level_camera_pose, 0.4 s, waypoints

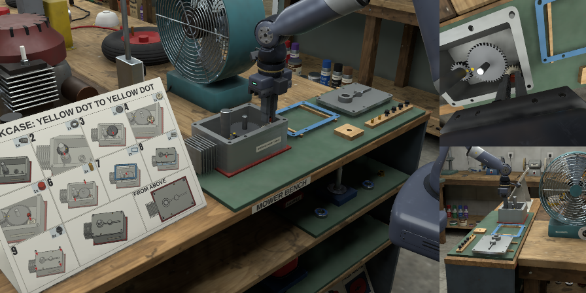R 124 550 1175, 0 100 1, 75 0 66, 12. Base. Camera 653, 0 48 88, 100 0 0
R531637544500600501575500566012 B500500500

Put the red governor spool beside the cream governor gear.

R531638544500600501575500566000
